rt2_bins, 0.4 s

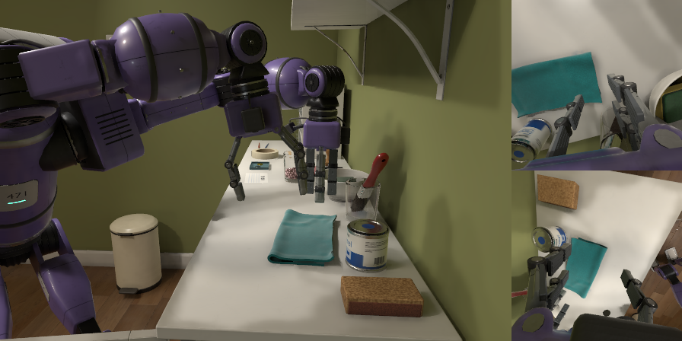R 581 329 145, 14 14 -98, -69 -70 -20, 100. L 508 553 77, 0 0 -100, -62 78 0, 52. Camera 1061 -112 348, -74 62 -25, 65 76 -1

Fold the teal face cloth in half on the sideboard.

0 128 128 128 128 128 128 56 130 129 126 127 129 135 145
